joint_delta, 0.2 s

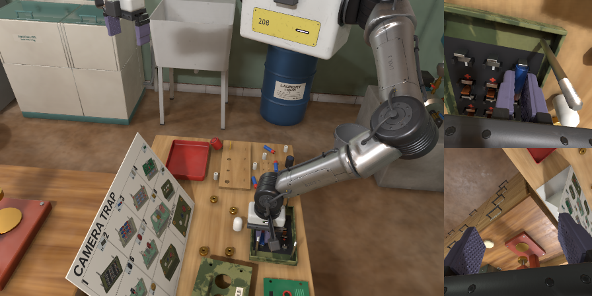R joints 69 59 -48 124 94 -115 62, 409 -299 472, 0 0 -100, 0 100 0, 94. L joints 70 29 -125 88 68 -47 -80, 448 178 29, 0 0 -100, 45 -90 0, 13. Torso joints 505. Base. Camera 1013 372 803, -67 -40 -63, -55 84 4

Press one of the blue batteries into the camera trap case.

R501500501499501499499500 L496497500494500503499496 T499 B500500500
